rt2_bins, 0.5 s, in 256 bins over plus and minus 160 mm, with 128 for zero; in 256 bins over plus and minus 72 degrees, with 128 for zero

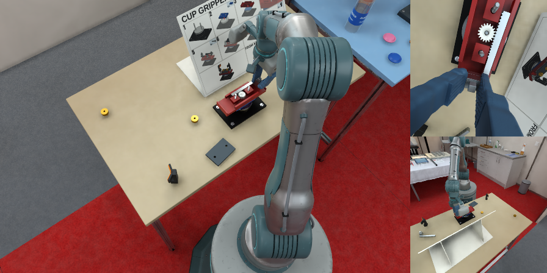R 519 -186 100, 3 0 -100, 97 25 3, 19. Base. Camera -38 216 991, 42 -16 -89, -36 -93 0

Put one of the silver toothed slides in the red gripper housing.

0 129 129 125 128 128 128 162 128 128 128
